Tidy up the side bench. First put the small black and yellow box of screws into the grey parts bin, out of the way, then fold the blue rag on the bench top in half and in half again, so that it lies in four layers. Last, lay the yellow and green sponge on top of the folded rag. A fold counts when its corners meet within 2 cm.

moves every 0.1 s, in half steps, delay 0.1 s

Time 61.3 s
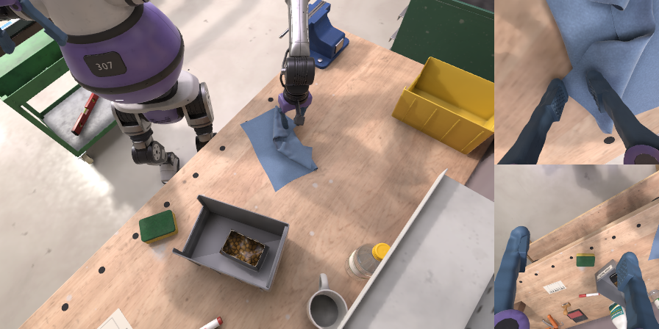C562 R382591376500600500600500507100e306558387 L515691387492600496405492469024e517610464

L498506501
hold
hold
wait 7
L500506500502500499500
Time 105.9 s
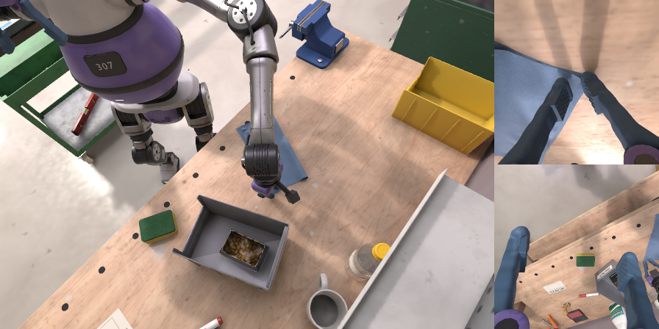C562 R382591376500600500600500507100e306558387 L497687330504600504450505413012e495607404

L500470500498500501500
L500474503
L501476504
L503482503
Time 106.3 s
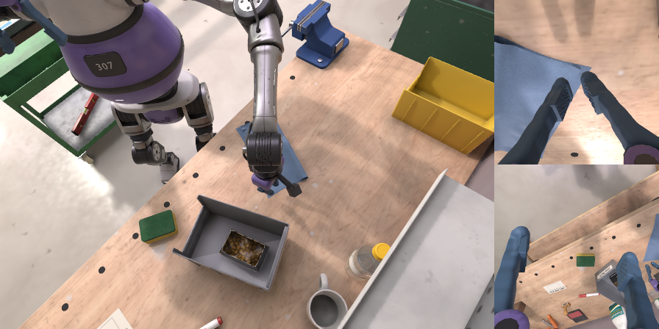C562 R382591376500600500600500507100e306558387 L497681330503600502450503413012e496604406

L501490502
L501496502
hold
hold
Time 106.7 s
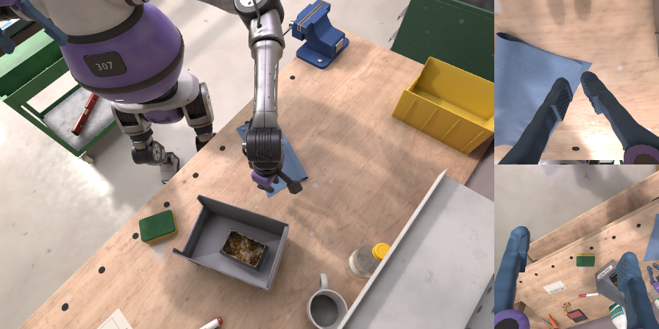C562 R382591376500600500600500507100e306558387 L498679331503600502450503413012e497603407

L500498503500502500500
L498498507500504500500
L496496514500506500500
L493496519502510499500
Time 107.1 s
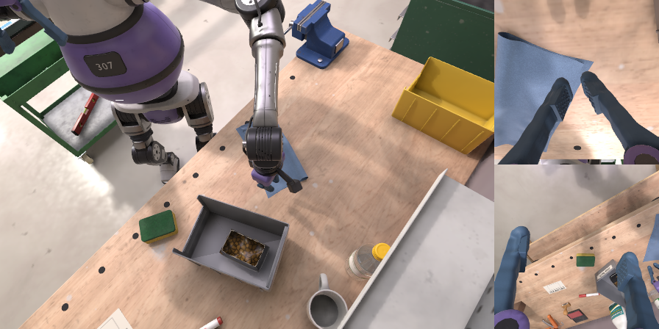C562 R382591376500600500600500507100e306558387 L497678332503600502448503414012e498603408

L492496528500512497500
L490496532500514497500
L488496536502518499500e519486529
L484496540502520499500
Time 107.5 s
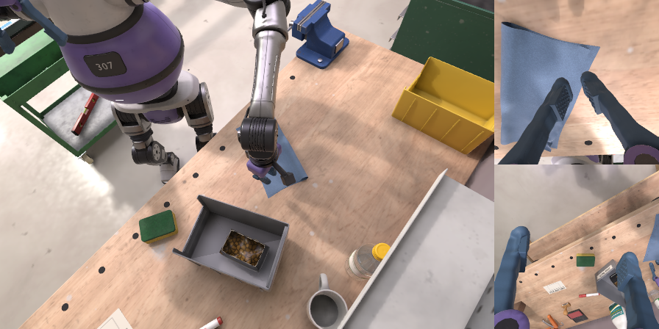C562 R382591376500600500600500507100e306558387 L495677338505600502440504420012e502600414

L480496545502522499500
L480496548503524497500
L480496551502526496500
L477496551502528496511
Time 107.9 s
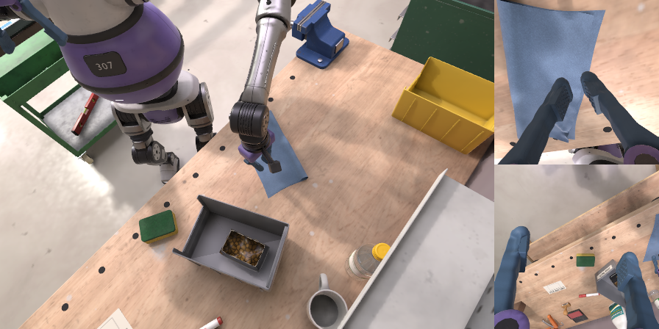C562 R382591376500600500600500507100e306558387 L491676348507600501427506432012e507599423

L476498552503530497500
L475500555503530497500
L478502555502530496500
L480504554502530496500
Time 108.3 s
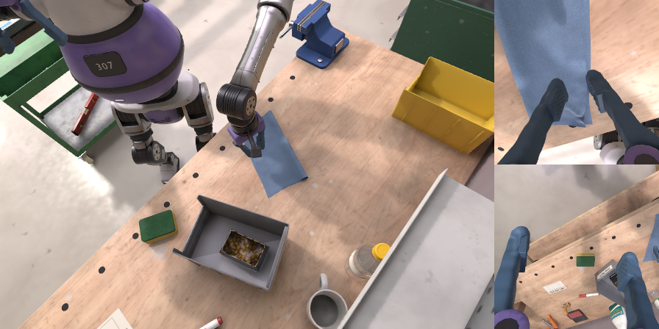C562 R382591376500600500600500507100e306558387 L486676360510599500413509451023e511600431

L480504554503530497500
L480506551503532497500
L483508545502532496500
L485508541502530496500
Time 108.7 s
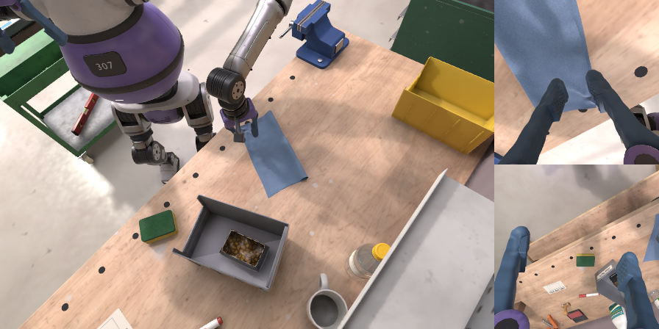C562 R382591376500600500600500507100e306558387 L481677372513599498404513474023e514602439

L488508536505530496500
L490508532505530496500
L489508527502530496500
L490510522500528497500
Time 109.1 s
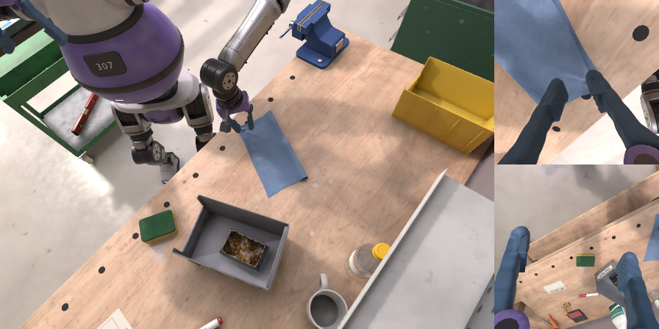C562 R382591376500600500600500507100e306558387 L479679380516599497401516497023e515603443

L493510519500526497500
L494508515502524496500
L496508511503522497500
L496508508502522499500
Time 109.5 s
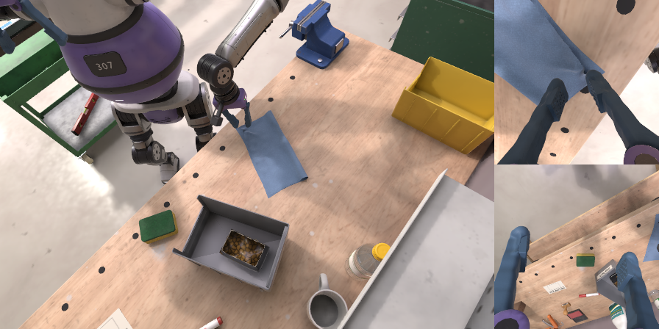C562 R382591376500600500600500507100e306558387 L477681383518598494403519517023e516605446

L497510505502518499500
L498508504500516497500
L497506503500514497500
L498504501502510499500
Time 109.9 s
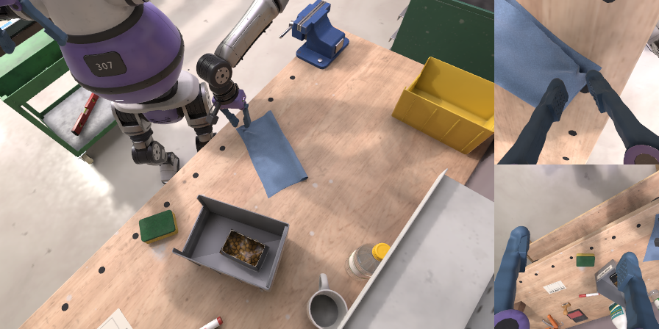C562 R382591376500600500600500507100e306558387 L476683385519598492407520530023e516605446

L500502500500508500500
L500502500
L500502500500502500500
hold
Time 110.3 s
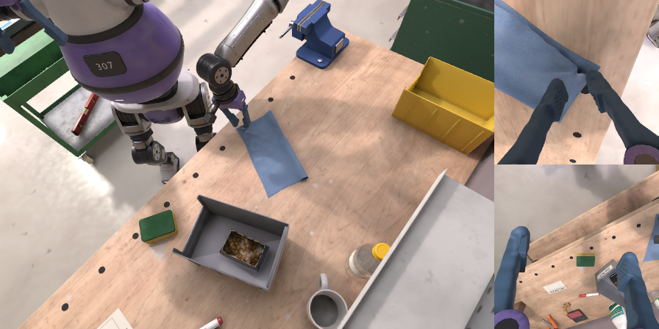C562 R382591376500600500600500507100e306558387 L476683385518598491408520535023e516605446

hold
L498500501
L498502501501500502500
L498508501502500506500
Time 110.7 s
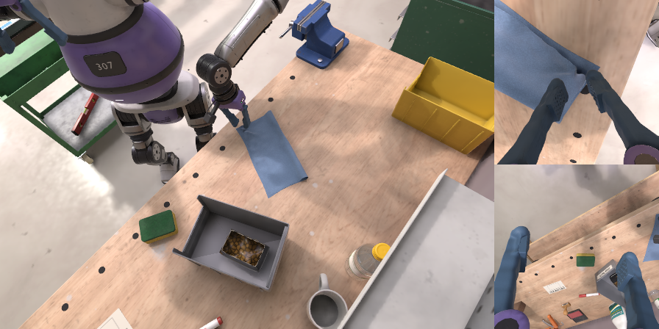C562 R382591376500600500600500507100e306558387 L476683385518598492409520535023e516605446

L498512501504500507500
L498512501504500507500
L496512501502500509500
L497514503502500509500
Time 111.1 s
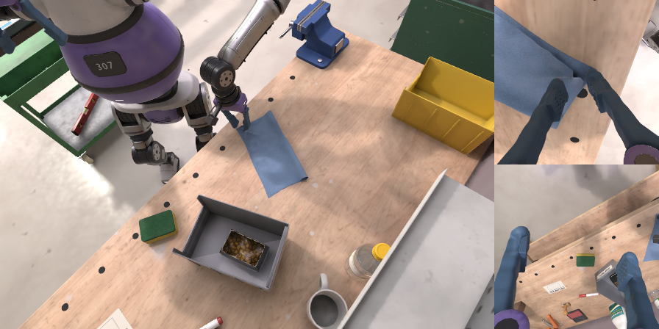C562 R382591376500600500600500507100e306558387 L475686385512599494407513536023e516606447

L498514501503500510500
L498512501502500509500
L497510503502500506500
L497508503502500506500
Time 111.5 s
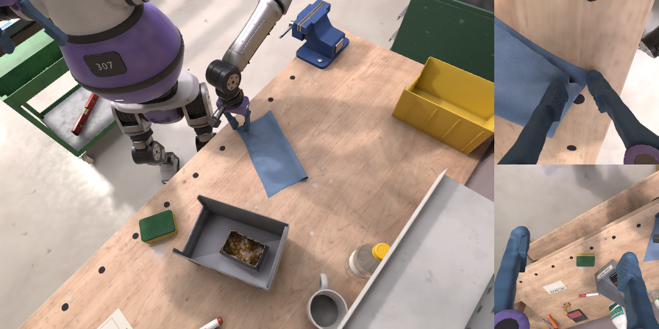C562 R382591376500600500600500507100e306558387 L475689386506600496407507536023e516607448

hold
L500502500501500502500
hold
hold
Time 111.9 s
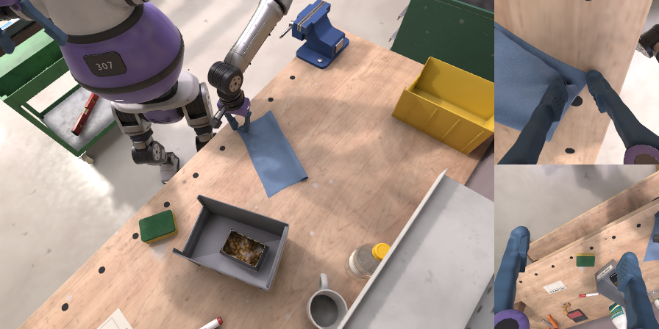C562 R382591376500600500600500507100e306558387 L475690386504600497407505536023e516607447

hold
L502504499
L503506497
L503504497
hold
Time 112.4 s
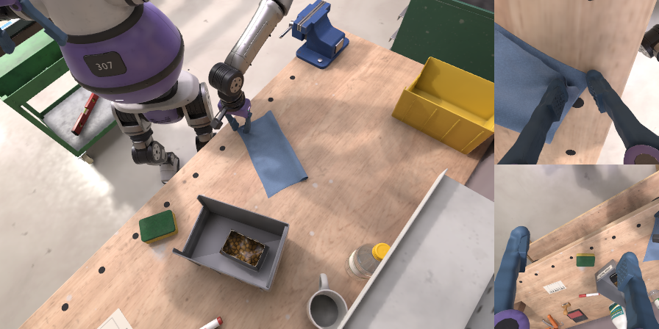C562 R382591376500600500600500507100e306558387 L475690385504600497407505536023e516607447

hold
L500500500500500500494
hold
L498500501
hold
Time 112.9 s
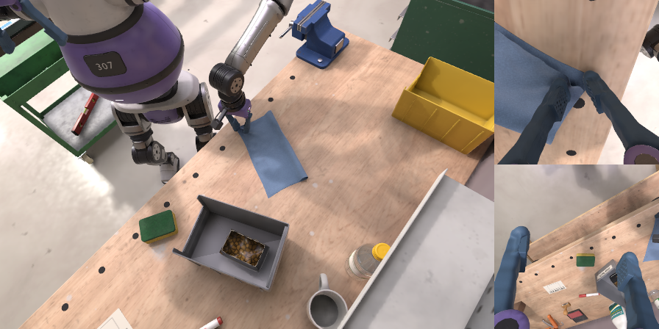C562 R382591376500600500600500507100e306558387 L475690385504600497407505536017e516607447

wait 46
L500500500500500500496
hold
L500502500500500500496
hold
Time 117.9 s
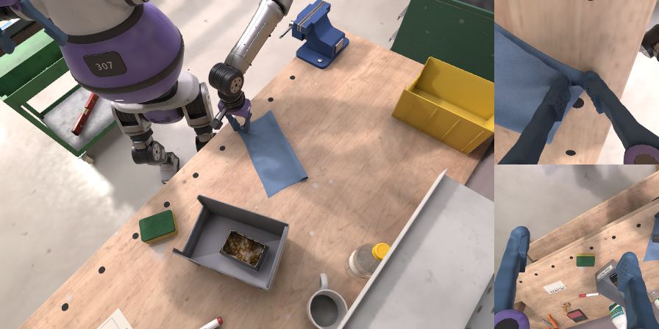C562 R382591376500600500600500507100e306558387 L475691385504600497407505536013e516607447

hold
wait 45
L500500500500500500495
L501502502
hold
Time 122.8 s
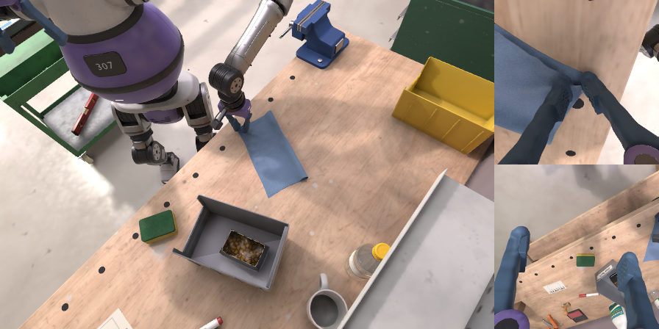C562 R382591376500600500600500507100e306558387 L475691386504600497407505536007e516607447

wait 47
L500500500500500500497
hold
hold
hold
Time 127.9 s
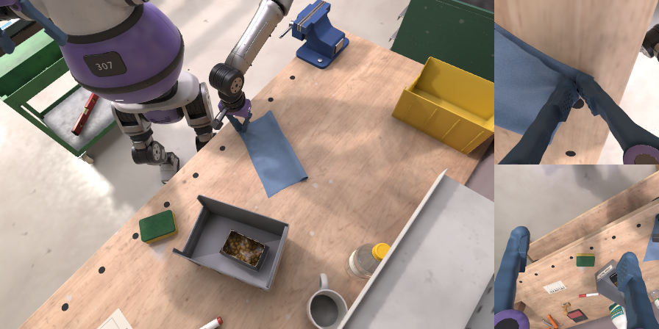C562 R382591376500600500600500507100e306558387 L475691386504600497407505536001e516607447

hold
L500502500
hold
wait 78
L498498501499500498500
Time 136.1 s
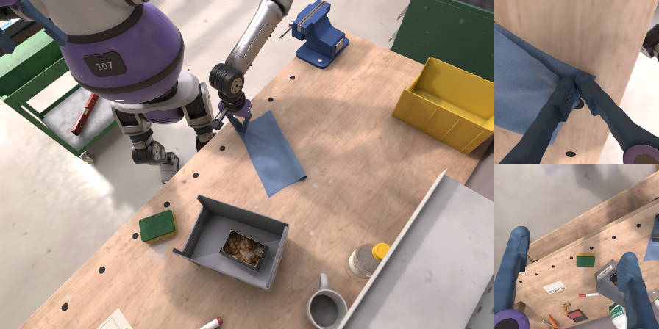C562 R382591376500600500600500507100e306558387 L475691386504600497407505536001e516607447

L498498501499500496500
L500496500498500491500
L502494499495500488500
L500492500493500485500
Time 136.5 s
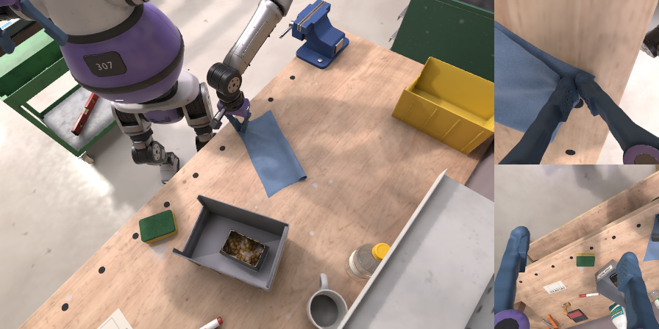C562 R382591376500600500600500507100e306558387 L475691386509600496407510536001e516607446

L500492500492500481500
L499492498492500478500
L499492498491500476500
L499492498491500474500
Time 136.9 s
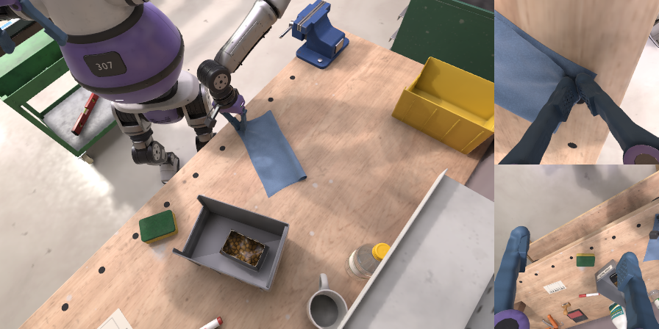C562 R382591376500600500600500507100e306558387 L475689386524597489410526535001e515606442

L499490498491500471500
L500488497488500471500e491510461
L502490499488500471500e489518462
Re500502500 L500492500488500471500e483514454
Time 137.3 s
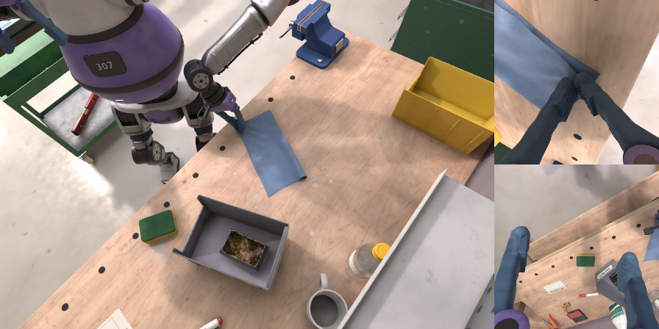C562 R382591376500600500600500507100e306558387 L475686385544588482418547532001e512608433

L499490498488500471500
L499490498490500469500
L499492498491500471500
L497494500491500474500e469506445
